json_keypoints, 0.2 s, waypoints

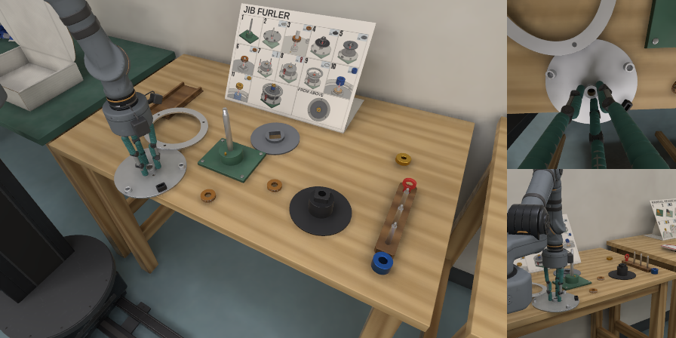R 438 293 23, 0 0 -100, 76 65 0, 29. Base. Camera 1045 -99 631, -40 59 -70, 86 51 -6
{"arm": {"points": [438.1, 292.8, 143.2, 419.6, 277.1, 23.1, 457.0, 309.0, 23.3]}, "base": [0.0, 0.0, 0.000]}

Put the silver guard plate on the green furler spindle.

{"arm": {"points": [454.2, 278.8, 144.2, 438.1, 264.9, 24.1, 471.3, 293.1, 24.3]}}
